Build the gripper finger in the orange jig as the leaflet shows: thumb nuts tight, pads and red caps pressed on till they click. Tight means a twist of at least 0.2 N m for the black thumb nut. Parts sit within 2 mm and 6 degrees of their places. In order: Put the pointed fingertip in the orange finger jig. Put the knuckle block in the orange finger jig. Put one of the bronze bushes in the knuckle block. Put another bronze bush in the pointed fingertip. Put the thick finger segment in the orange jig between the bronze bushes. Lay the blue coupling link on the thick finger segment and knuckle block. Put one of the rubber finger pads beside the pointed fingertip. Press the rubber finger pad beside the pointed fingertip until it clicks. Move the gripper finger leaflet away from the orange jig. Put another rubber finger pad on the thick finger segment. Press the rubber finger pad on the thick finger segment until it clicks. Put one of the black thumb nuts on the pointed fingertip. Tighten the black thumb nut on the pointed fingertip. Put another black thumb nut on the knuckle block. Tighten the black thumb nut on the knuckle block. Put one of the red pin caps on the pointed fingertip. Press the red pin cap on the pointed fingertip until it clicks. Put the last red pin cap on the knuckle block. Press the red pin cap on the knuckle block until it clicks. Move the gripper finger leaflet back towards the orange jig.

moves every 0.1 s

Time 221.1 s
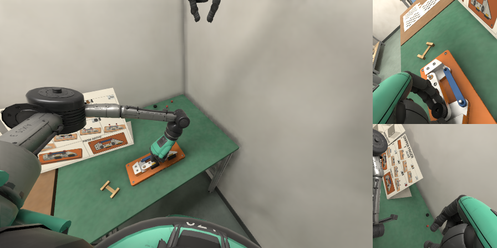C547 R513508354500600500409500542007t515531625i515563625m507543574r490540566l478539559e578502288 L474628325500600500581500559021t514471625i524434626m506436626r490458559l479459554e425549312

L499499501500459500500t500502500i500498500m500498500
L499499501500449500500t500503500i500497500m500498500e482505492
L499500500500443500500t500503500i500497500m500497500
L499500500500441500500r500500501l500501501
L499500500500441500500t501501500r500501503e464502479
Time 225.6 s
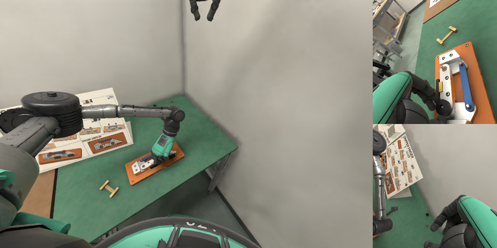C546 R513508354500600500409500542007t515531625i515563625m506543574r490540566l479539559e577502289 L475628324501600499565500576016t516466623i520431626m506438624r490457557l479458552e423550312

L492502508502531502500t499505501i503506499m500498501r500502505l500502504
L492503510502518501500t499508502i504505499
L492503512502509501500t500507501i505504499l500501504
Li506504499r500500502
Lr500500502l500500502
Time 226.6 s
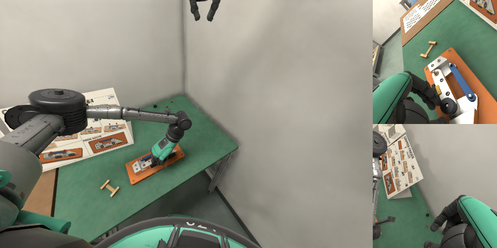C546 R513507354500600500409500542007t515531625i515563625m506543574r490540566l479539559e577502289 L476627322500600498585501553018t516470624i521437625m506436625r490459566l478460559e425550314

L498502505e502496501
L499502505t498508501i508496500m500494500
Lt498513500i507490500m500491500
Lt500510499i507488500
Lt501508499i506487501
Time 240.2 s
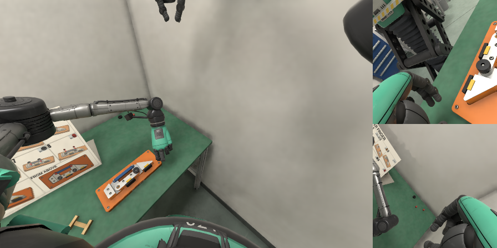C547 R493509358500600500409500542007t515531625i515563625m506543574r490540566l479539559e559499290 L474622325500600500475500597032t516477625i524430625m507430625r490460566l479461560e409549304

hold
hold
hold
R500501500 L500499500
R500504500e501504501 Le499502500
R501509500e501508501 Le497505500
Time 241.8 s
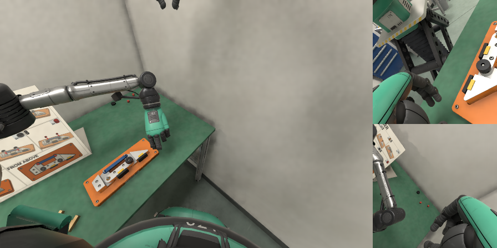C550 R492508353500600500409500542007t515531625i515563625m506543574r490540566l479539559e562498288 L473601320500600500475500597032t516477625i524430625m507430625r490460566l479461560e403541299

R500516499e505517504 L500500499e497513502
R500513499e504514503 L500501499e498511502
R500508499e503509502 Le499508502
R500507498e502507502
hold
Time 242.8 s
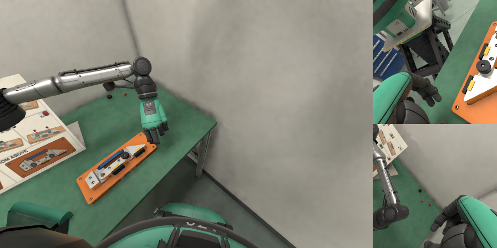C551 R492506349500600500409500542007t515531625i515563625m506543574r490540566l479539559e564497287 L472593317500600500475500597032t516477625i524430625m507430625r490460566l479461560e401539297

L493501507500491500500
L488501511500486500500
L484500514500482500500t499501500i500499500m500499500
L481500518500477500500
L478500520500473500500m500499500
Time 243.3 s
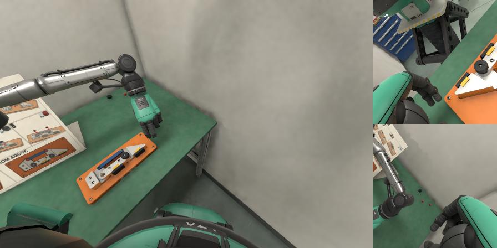C551 R492506349500600500409500542007t515531625i515563625m506543574r490540566l479539559e564497287 L465594324500600500447500585033t515477625i524429625m507429625r490460566l479461560e395539292

L476500522500470500500t500501500i500499500
L475500524500468500500i500499500m500499500
L474501525500467500500
L473501525500467500500t500501500i500499500m500499500e486493481
L473500524501469500500
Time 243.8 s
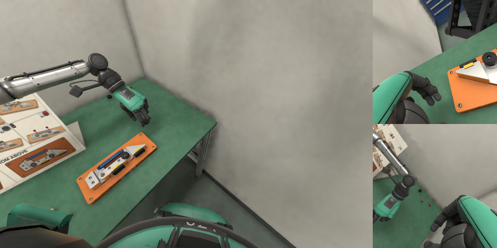C551 R492506349500600500409500542007t515531625i515563625m506543574r490540566l479539559e564497287 L453594335500600499412500548035t515478625i524428625m507428625r490460566l479461560e387537282

L476499523501471500500t500501500i500499500m500499500
L480500519501474500500
L484500516500479500500
L488500511500484500500
L491500509500488500500
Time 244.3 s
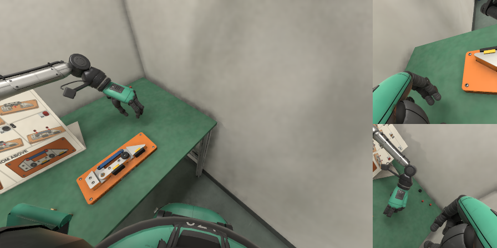C551 R492506349500600500409500542007t515531625i515563625m506543574r490540566l479539559e564497287 L443594344500600499400500506036t515479625i524427625m507427625r490460566l479461560e384536276

L493500508501490500500
L492500508501491500500t500501500
L490499509500488500500
L487499512500484500500i500499500m500499500
L483500517500478500500
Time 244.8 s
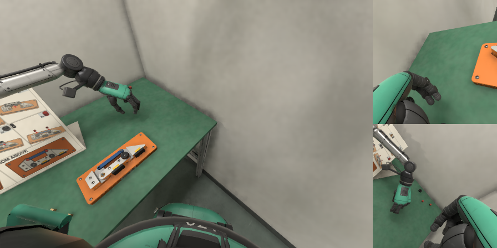C551 R492506349500600500409500542007t515531625i515563625m506543574r490540566l479539559e564497287 L438594349501600499401500484038t515479625i524427625m507427625r490460566l479461560e382535273

L479501520500474500500
L477501522500471501500
L477501523501470501500
L478500522501473500500
L480500519501476500500t500501500
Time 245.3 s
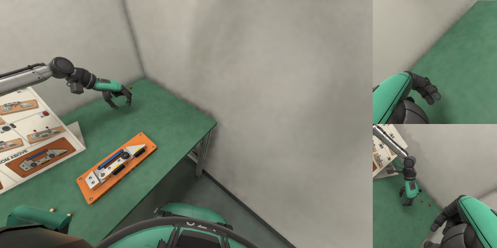C551 R492506349500600500409500542007t515531625i515563625m506543574r490540566l479539559e564497287 L427594361501600499420500440038t515480625i524426625m507426625r490460566l479461560e381535270

L484500515500481500500
L488500511500485501500
L492500508500489501500
L494499507501491500500
L492500508501490500500
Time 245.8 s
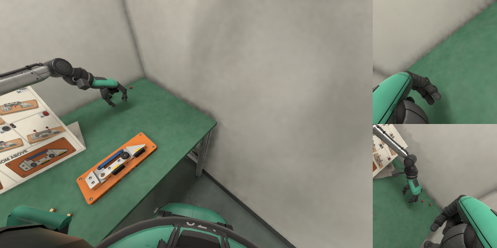C551 R492506349500600500409500542007t515531625i515563625m506543574r490540566l479539559e564497287 L421594366501600500436500423039t515480625i524426625m507426625r490460566l479461560e380535269

L488500510500486500500
L485501513500481500500
L482500517500477500500
L479500521500473501500
L476499524500469501500
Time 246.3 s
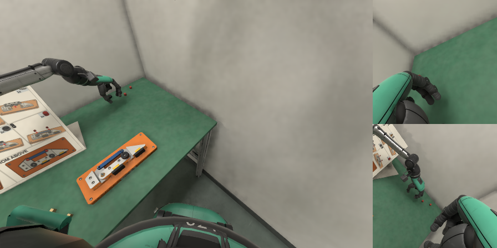C551 R492506349500600500409500542007t515531625i515563625m506543574r490540566l479539559e564497287 L414595373501600499465500406039t515480625i524426625m507426625r490460566l479461560e381535271

L475499525501467501500e506498514
L475499525501467500500
L474498526501468500500
L474500525500468501500
L477502523500470501500
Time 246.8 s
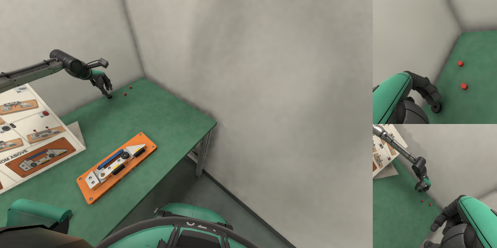C551 R492506349500600500409500542007t515531625i515563625m506543574r490540566l479539559e564497287 L400594387501600500525500403039t515480625i524426625m507426625r490460566l479461560e386535280

L480504521500473501500
L483511517500478501500
L486518512500483501500
L491523506500490501500
L495522503
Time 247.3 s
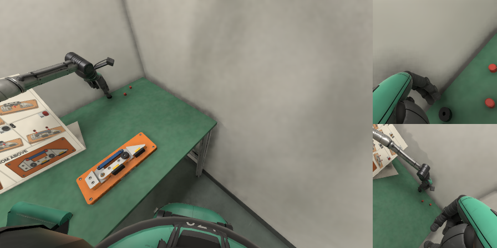C551 R492506349500600500409500542007t515531625i515563625m506543574r490540566l479539559e564497287 L393601393501600500552500415039t515480625i524426625m507426625r490460566l479461560e393538289

L499514501500499500500
L500505500
hold
hold
hold
L498504499
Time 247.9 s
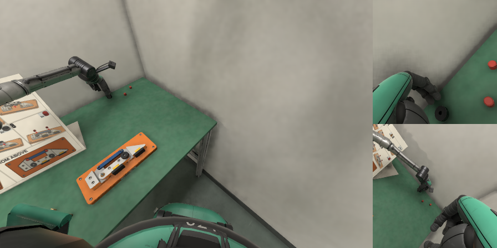C551 R492506349500600500409500542007t515531625i515563625m506543574r490540566l479539559e564497287 L393605394501600500553500415039t515480625i524426625m507426625r490460566l479461560e394539290

L497509499
L498511499
L500509499
L500505500m499499500
L500502500
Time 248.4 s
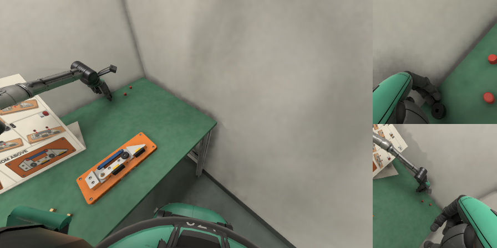C551 R492506349500600500409500542007t515531625i515563625m506543574r490540566l479539559e564497287 L392609393501600500553500415039t514480625i524426625m506427625r490460566l479461560e394541290

hold
Lt501496500i500503500m500503500
Lt501494500i500505500m500505500
Li500505500
Lt500495500i500505500m500505500
L500500500t500495500i500505500m500505500
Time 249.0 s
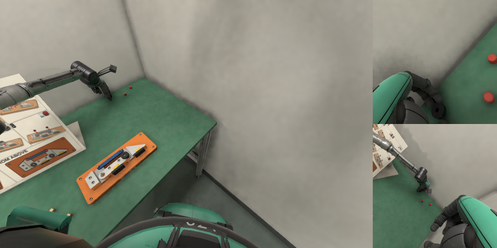C551 R492506349500600500409500542007t515531625i515563625m506543574r490540566l479539559e564497287 L392609393501600500553500415028t515475625i524433625m506433625r490460566l479461560e394541290

L500496500t500495500i500505500
L499492500t500496499i500502499
L500488500t501490497i499505498m500504498r500500498l500500498
L500488500t501484495i499508498m500507497r500500497
L501488500m500507497l501500497
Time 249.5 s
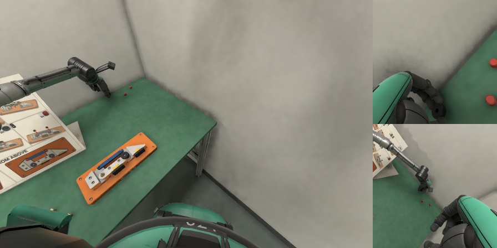C551 R492506349500600500409500542007t515531625i515563625m506543574r490540566l479539559e564497287 L392605393501600500553500415019t515470624i524435625m506436624r490460563l479461558e393540289

L500489500t501485496i499509498r500500497e499493500
L500492500m500507498r500500497l501499497
Lt502487496m500506498
Lt502489497i498507498m500505498r500500497l500500498
Lt501491497i499506498m500504498l500500498
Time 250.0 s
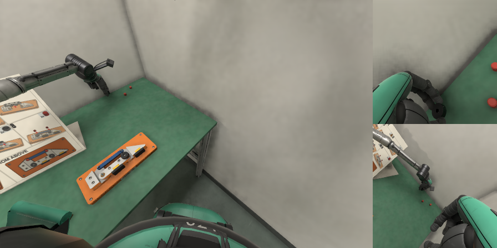C551 R492506349500600500409500542007t515531625i515563625m506543574r490540566l479539559e564497287 L392602393501600500553500415019t515470624i524436625m506437625r490460560l479460554e393538289

Lt501492498i499505499m500504499r500499497l500500498
Lt501492498m500503499l500499498
Lt501491498l500499498
Lr500499499
hold
Lt501493498r500499499l500499499
Lm500503499r500499499
Lr499498499
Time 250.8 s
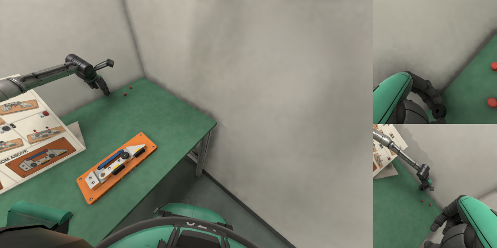C551 R492506349500600500409500542007t515531625i515563625m506543574r490540566l479539559e564497287 L392602393501600500553500415020t515471624i524436626m506437625r490458556l478458551e393538289

Lm500502499
L501494499m500503499
L502484497t501492498
L510479491500499500500t501491498i499505498
L522480480500498500500
L532485471
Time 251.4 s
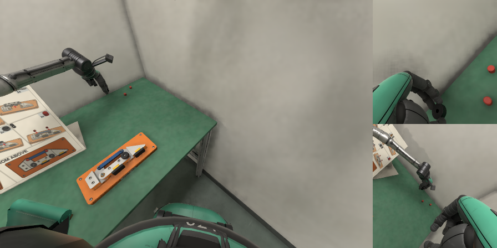C551 R492506349500600500409500542007t515531625i515563625m506543574r490540566l479539559e564497287 L396596390501600500554500416020t515471624i524436625m507437625r489457556l478458551e390536286

L536488465500498500500t501490498i499506499m499504499
L535491465i499506498
L531493469499498500500i499507498
L524494476i499506498
L518495482499499500500t501492498i499505499m500503499
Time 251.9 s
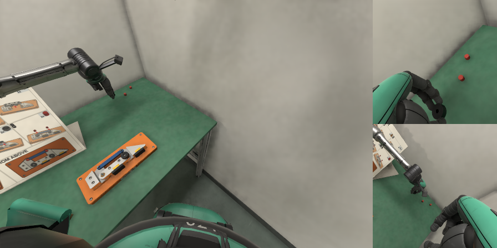C551 R492506349500600500409500542007t515531625i515563625m506543574r490540566l479539559e564497287 L412591374500600501557500418019t515471624i524436625m506437625r489457556l478458551e385535278

L516495484t501493498m500502499
L520495480500499500500i499504499
L524494475t501494499
L528493472499498500500m501502499r500500501l501500501
L526493475
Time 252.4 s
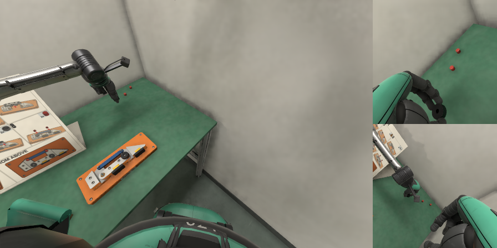C551 R492506349500600500409500542007t515531625i515563625m506543574r490540566l479539559e564497287 L421589365500600501558501418020t515471624i523436625m506437625r489457556l478458551e383534276

L521494481t501493498
R500500500 L517495484500499499500
L518496483
L523495477499499500500e501495503
L529494471499498500500t501492498
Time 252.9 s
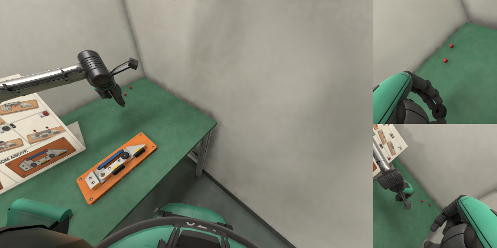C551 R492506349500600500409500542007t515531625i515563625m506543574r490540566l479539559e564497287 L433586353501600501560500420020t515471624i523436625m507437625r490457557l478458552e384533276

L533492468t501491498i500505499m499503499r500500499
L534492466499498500500l500500499
L530492470
L524493477499499500500t501492498i499506498m500503499
L515496486t501493498
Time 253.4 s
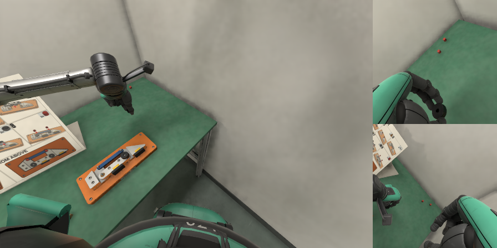C551 R492506349500600500409500542007t515531625i515563625m506543574r490540566l479539559e564497287 L448582339500600501562500422019t515471624i524436625m506437625r490457556l478458551e386533281

L507498494i499505498m500502499
L502499498500500500500
Lt501492498m500502499
Lt501490498i499506499m500503499
Lt501488497i499507498m500504499
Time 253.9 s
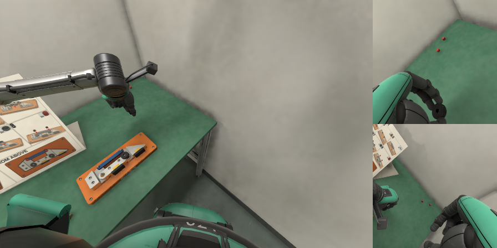C551 R492506349500600500409500542007t515531625i515563625m506543574r490540566l479539559e564497287 L449582337500600501562500422019t515471624i524436625m506437624r490457556l478458551e387533282

B492499504
Li498508498m500505499 B478497511
Lt501490498m500504499 B462495519
L499496493t501491498i499507499 B450494525
Lt501492498i499506499m500503499 B442492529
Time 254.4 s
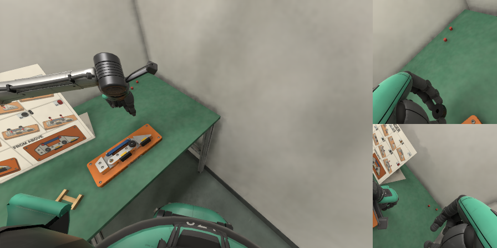C551 R492506349500600499409500542007t515531625i515563625m506543574r490540566l479539559e564497286 L449582337500600500562500422019t515471624i524436625m506437625r490457556l478458551e387532281

Lt501493498i499504498m500502499 B439491531
Lt501495499i499504499m500501500r500500501l500500501 B442492530
Lt501497499i500503499m501500500r500501502l501501502 B449493526
Lt501496499r500501503l501501503 B460495520
B474497513
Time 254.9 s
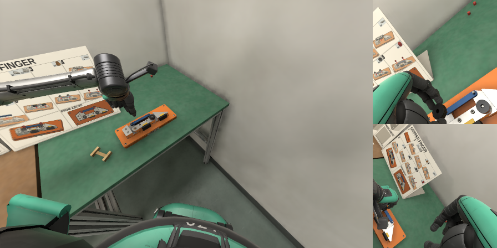C551 R492506349500600500409500542007t515531625i515563625m506543574r490540566l479539559e564497288 L449582337501600501562500422020t515472624i524436625m506437625r490458558l478459553e387533283

Lm500501499
Lt501495499
Lt501494499i499504499m500502499
Lt501493499
Li499505499r500500499l500500499
